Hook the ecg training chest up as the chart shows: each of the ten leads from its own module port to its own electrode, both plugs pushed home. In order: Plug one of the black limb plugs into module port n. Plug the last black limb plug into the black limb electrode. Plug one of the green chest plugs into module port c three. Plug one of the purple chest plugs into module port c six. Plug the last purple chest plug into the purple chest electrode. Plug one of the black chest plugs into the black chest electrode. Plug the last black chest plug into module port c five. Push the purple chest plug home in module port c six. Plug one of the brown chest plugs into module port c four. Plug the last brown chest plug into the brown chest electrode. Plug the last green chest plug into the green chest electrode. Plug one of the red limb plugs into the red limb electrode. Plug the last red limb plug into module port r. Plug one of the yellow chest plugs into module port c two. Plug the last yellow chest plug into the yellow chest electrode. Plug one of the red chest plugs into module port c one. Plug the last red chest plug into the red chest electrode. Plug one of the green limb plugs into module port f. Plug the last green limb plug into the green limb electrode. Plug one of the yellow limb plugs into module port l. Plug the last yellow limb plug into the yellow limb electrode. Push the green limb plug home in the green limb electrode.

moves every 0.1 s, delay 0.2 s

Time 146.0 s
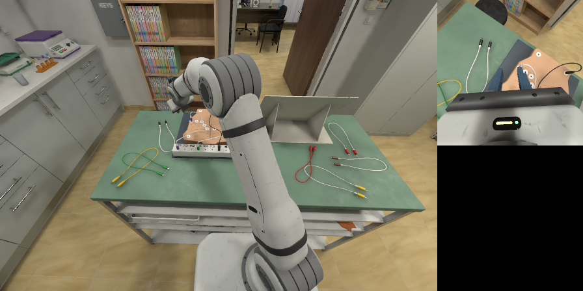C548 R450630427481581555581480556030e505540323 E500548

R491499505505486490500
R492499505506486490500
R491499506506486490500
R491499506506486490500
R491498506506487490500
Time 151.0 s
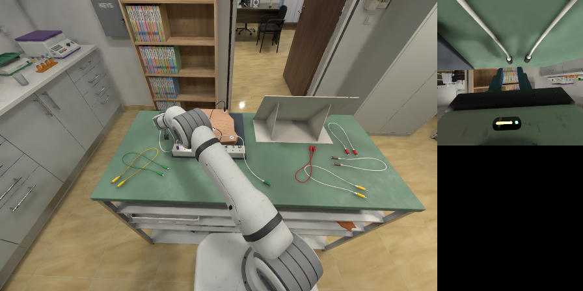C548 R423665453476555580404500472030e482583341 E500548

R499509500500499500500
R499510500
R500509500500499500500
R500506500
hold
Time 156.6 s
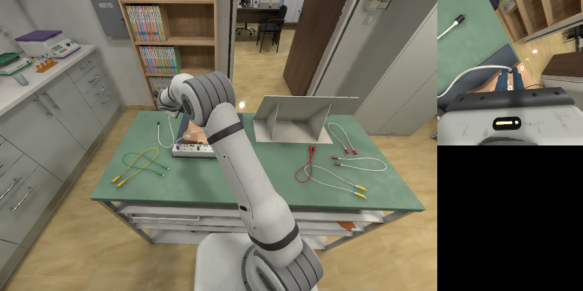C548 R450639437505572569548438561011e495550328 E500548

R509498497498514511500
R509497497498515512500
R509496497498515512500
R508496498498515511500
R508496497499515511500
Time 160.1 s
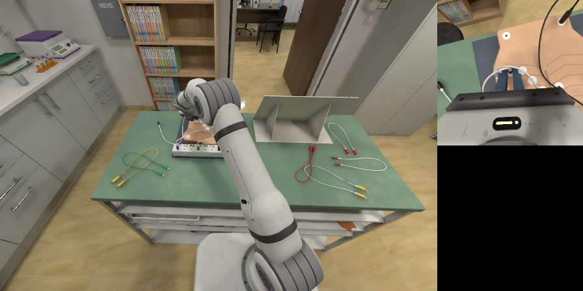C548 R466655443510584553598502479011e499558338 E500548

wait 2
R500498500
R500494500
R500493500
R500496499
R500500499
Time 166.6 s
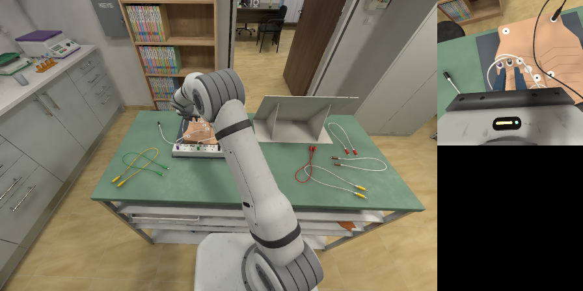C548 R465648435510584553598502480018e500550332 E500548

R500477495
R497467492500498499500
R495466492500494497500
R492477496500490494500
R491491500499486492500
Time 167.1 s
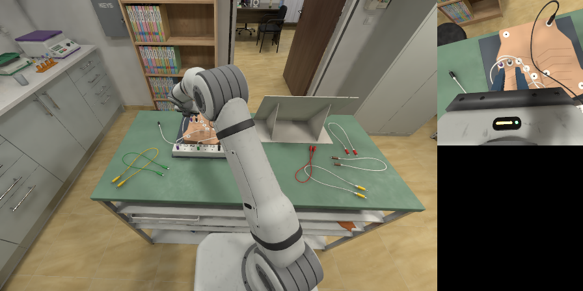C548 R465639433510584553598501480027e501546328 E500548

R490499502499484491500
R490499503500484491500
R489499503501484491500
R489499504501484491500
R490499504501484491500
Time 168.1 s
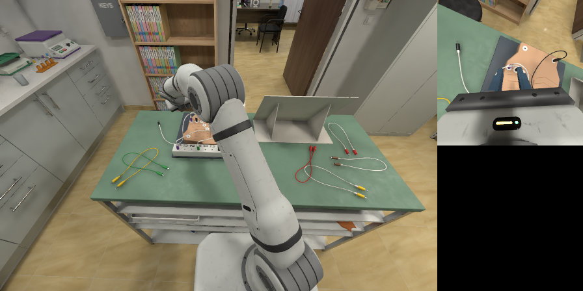C548 R454633434505581558589470533030e499546327 E500548

R490499504502484490500
R490499504502485491500
R490499504502485491500
R490500504502485490500
R490500504502485490500
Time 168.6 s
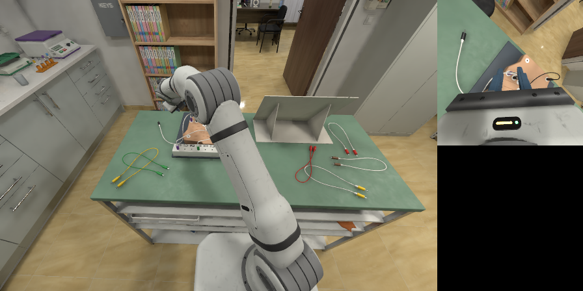C548 R449633435502579561570455556030e497548328 E500548

R490499504503485490500
R490499505503485490500
R490500505503485490500
R490500504503485490500
R490500504503486490500
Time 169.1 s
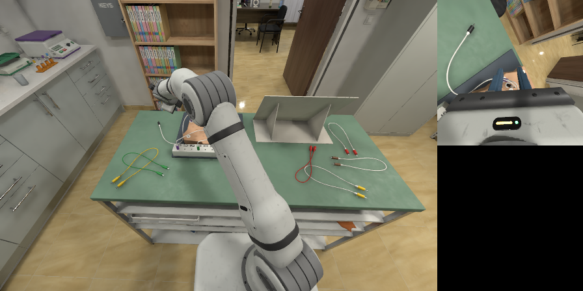C548 R445634437499576565542441569030e495551329 E500548

R489499504503486490500
R489500504503485490500
R490499504504485489500
R490499504504486489500
R489500504504486489500
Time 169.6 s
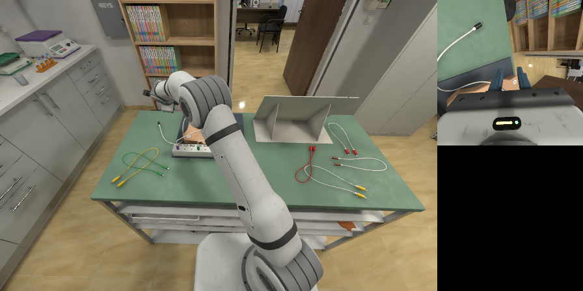C548 R440634440495573568509433573030e493553330 E500548

R490500504504486490500
R490500504504486490500
R489499503504486489500
R489500502504486489500
R489501502504486489500
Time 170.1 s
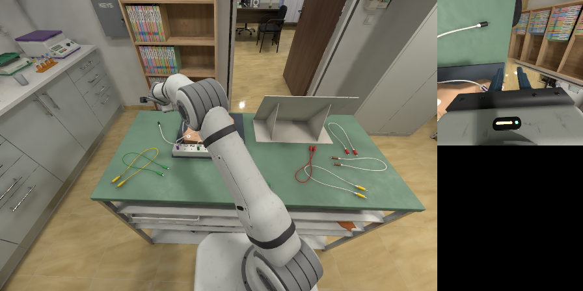C548 R435634442491569571476429566030e491556331 E500548

R490501503505487489500
R490501503505487489500
R489501503505486489500
R489502503505486489500
R490503503505487488500
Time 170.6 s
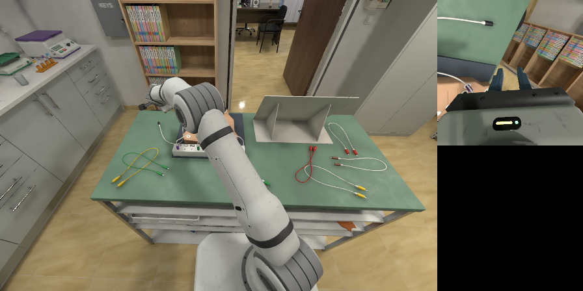C548 R430635444487566574446432551030e489559332 E500548

R490503503505487488500
R491503502505487489500
R491503502506487489500
R491503503506487488500
R491504503506487488500
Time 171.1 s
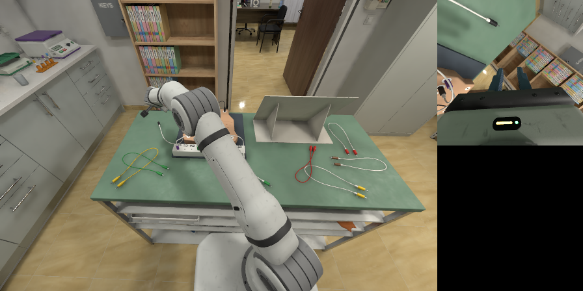C548 R425636446482562576422443528030e487562333 E500548

R491505503505488489500
R491505502505488489500
R490505502506488488500
R490506502507487488500
R491508501506487488500
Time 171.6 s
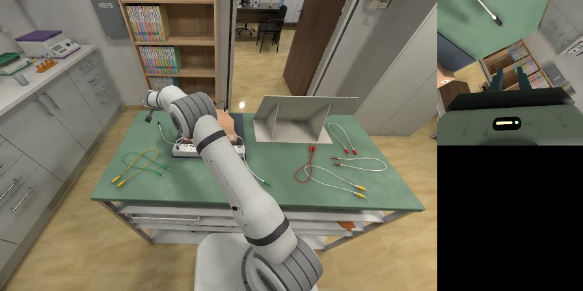C548 R421638448477559577408461503030e485566334 E500548

R491510501506488488500
R490512500506488488500
R491516500506488488500
R493523501505489488500
R494531502505490489500
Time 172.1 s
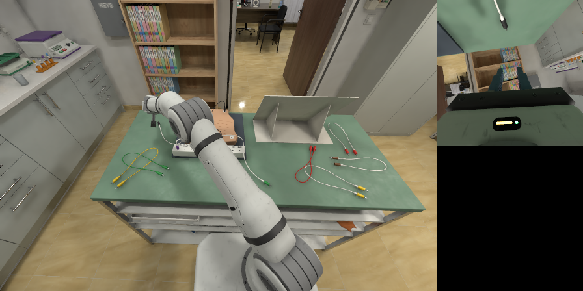C548 R416642450472556578404484477030e482571336 E500548

R496536502503493493500
R498536502
R499529501500500501500
R500521500500501502500
R500511500
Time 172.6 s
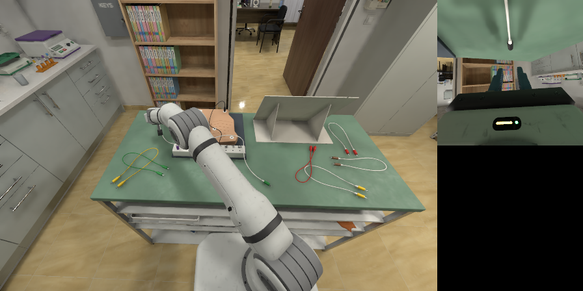C548 R413658451469556577407501463030e480582339 E500548

hold
hold
hold
hold
R499503498
R498507496
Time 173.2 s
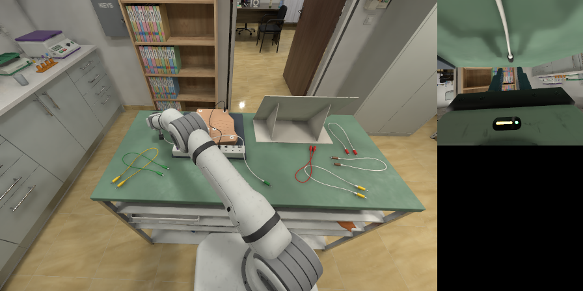C548 R413664451469555578407499464030e479586340 E500548

R498510496
R498510498
R499510499
R500509500
R500506500
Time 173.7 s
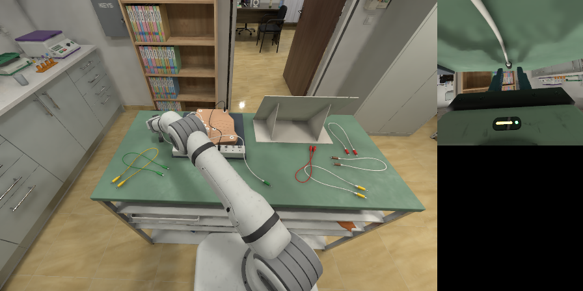C548 R412668450469555578407499464030e478588340 E500548

hold
R500499500
hold
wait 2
R500500500500500500470
hold
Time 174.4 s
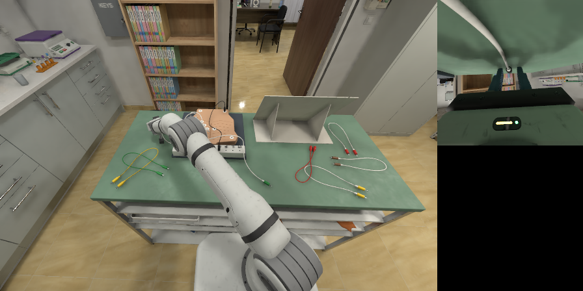C548 R412670450469555578407499464030e478589340 E500548

hold
hold
hold
hold
hold
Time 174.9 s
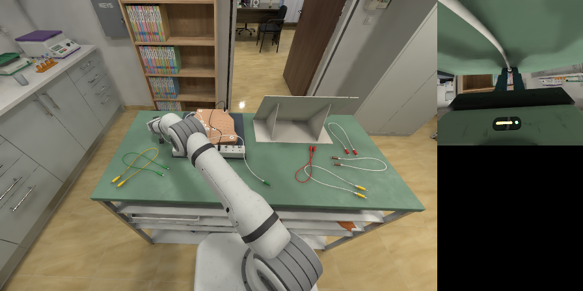C548 R412671450469555578407499464011e478590340 E500548

hold
R501488500
R501476500
R501463499
R501458499499501501500
R503461495496505505500
R507472490494508509500
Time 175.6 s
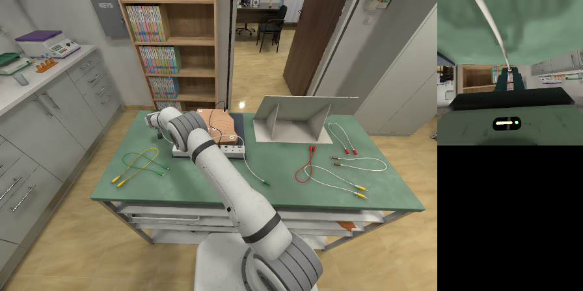C548 R412661450469555578407499464011e479584339 E500548

R509484488493510511500
R510492489493511512500
R510496488493511513500
R510496487493511513500
R510496487493512512500
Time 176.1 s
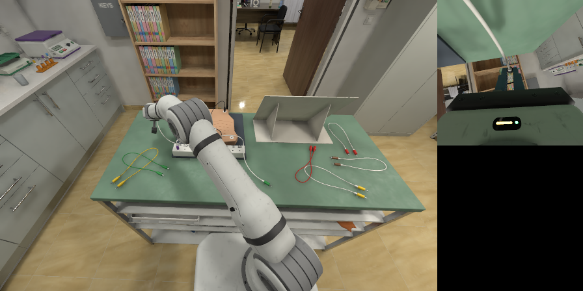C548 R416649445471558576404478481011e482570335 E500548

R510496487493512512500
R509496487493512512500
R509496488492511512500
R509496488493511512500
R510496487493512512500
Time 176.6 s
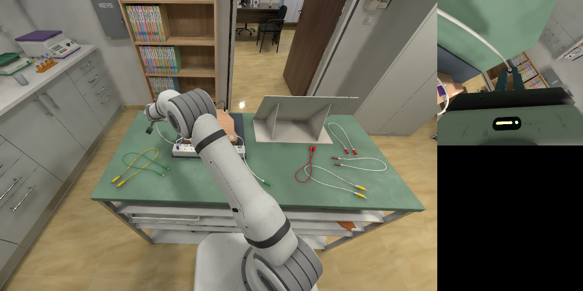C548 R421647437474561575411455505011e485562331 E500548

R510496486493512512500
R511495487493512512500
R511496488493512511500
R510496488493512511500
R510497487493513512500
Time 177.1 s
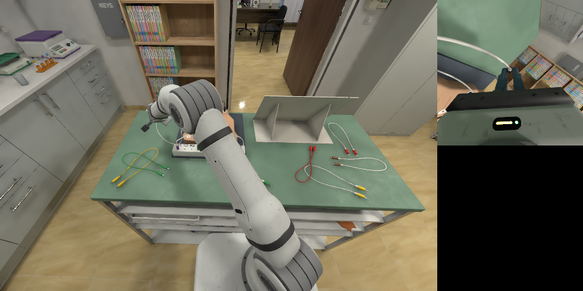C548 R425645430475564572425440528011e488555327 E500548

R510495487494513512500
R510496487494512511500
R510496488493512511500
R510497488493513511500
R510496488494513511500
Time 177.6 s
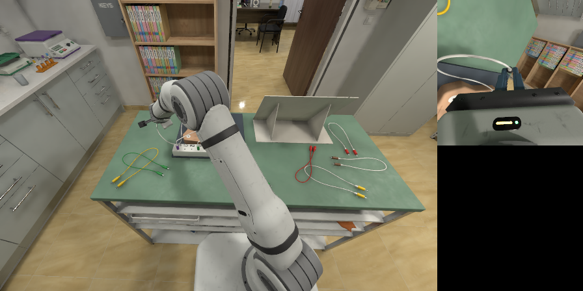C548 R430643422477568570451430553011e491548323 E500548

R510497488494513511500
R511498488494513511500
R510498487494513511500
R509496487494513511500
R509496487493513511500
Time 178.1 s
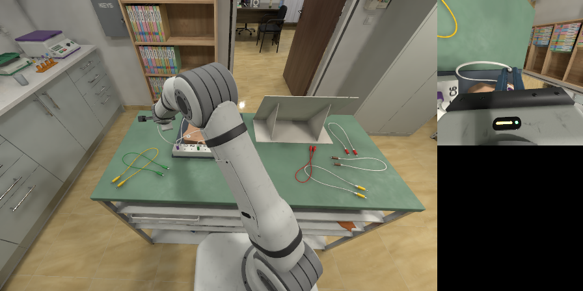C548 R435642416479571567482430569011e494543319 E500548

R509495488493513511500
R510496489494514510500
R510496489494514510500
R510497488494514510500
R510496489494514511500
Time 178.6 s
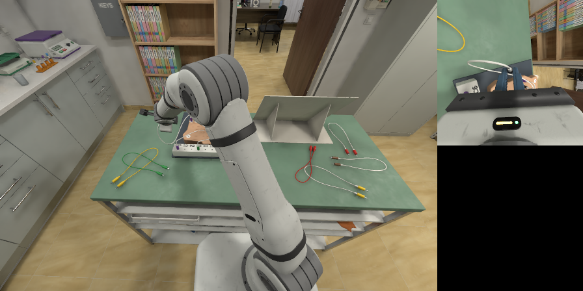C548 R438639410480575564511437577011e498538315 E500548

R510496488494514511500
R510496487495513510500
R511496486495514510500
R510495487494514510500
R510495488494514510500
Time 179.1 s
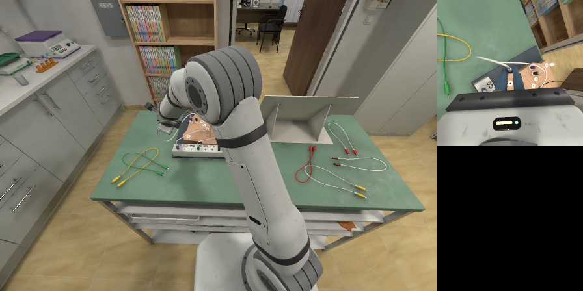C548 R444637402482577560545452575011e502533310 E500548

R509496489494514509500
R509497488495514509500
R508498488495514510500
R509497488495515510500
R510497488494515509500
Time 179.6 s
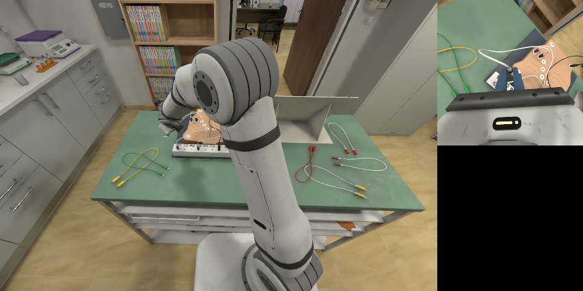C548 R448634396483580557571470563011e506529306 E500548

R510496488495514509500
R510496488495515509500
R510496488495515510500
R509500487495514509500
R509514489496512507500
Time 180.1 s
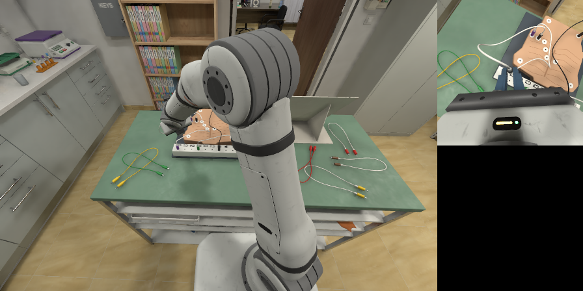C548 R452632391484582555588488545011e509525301 E500548

R508531492497509505500
R504539497498505503500
R501538499
R499530499
R499521500
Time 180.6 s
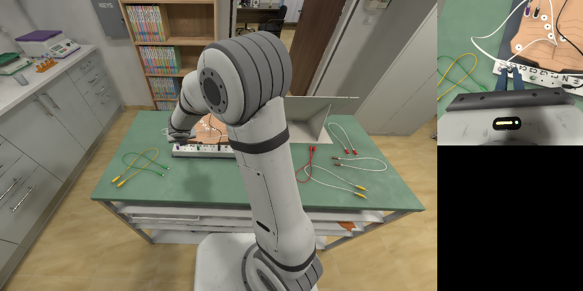C548 R456642387484584552596501527011e508527303 E500548

R499511500
hold
hold
hold
hold
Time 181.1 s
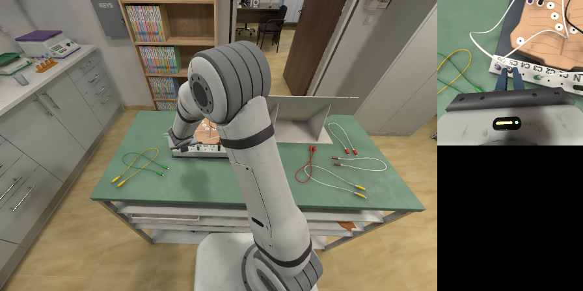C548 R456652387484584552596502527011e504531308 E500548

R501502502
R501504503
R501505502
R500505500
R500504499
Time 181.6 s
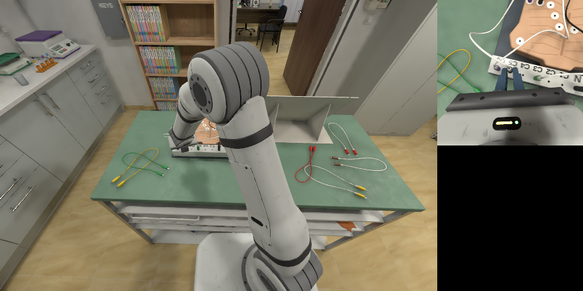C548 R456653388484584552596501527011e504531309 E500548

R500504499
R500503499
R499503499
R500504500
R500504499
